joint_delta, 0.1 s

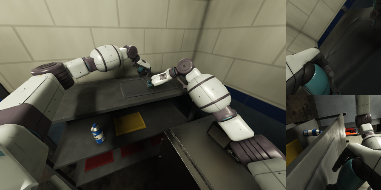R joints 73 10 -48 87 87 -71 -90, 702 234 1246, 51 53 -67, -70 71 3, 23, tips 21 27 153, 22 89 155, 8 54 92. L joints 101 54 -84 79 90 -55 -29, 855 370 1243, 27 20 -94, -67 74 -3, 23, tips 21 -28 153, 22 -88 155, 9 -55 93. Torso joints 562. Head 25 33. Camera 116 39 1563, 76 35 -54, 42 -91 0

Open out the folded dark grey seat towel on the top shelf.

R500500501499501500499499t500500500i500500500m500500500 L500499500498501498500501t500500500i499500500m500500500
